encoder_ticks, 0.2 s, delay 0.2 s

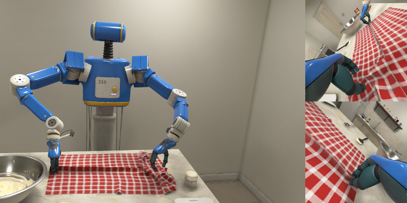R joints 49 67 -79 103 29 -46 77, 570 -265 19, 0 0 -100, 100 -1 0, 0, tips 15 36 125, 21 49 125, 6 48 125. L joints 54 47 -54 59 103 -55 -60, 677 224 77, 3 1 -100, -41 91 -1, 41, tips 15 -19 124, 21 -75 125, 4 -75 125. Torso joints 763. Base. Camera 1777 -113 672, -94 24 -23, 22 97 8
2608,2806,1152,3226,2382,1529,2919,0,15,36,125,21,49,125,6,48,125,2658,2583,1429,2725,3222,1417,1371,41,15,-19,124,21,-75,125,4,-75,125,763,0,0,2048

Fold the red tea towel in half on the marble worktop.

2608,2806,1152,3224,2384,1530,2918,0,19,74,106,18,24,112,5,38,119,2633,2744,1321,3010,2962,1612,2003,55,15,-12,124,21,-81,125,4,-81,125,763,0,0,2048
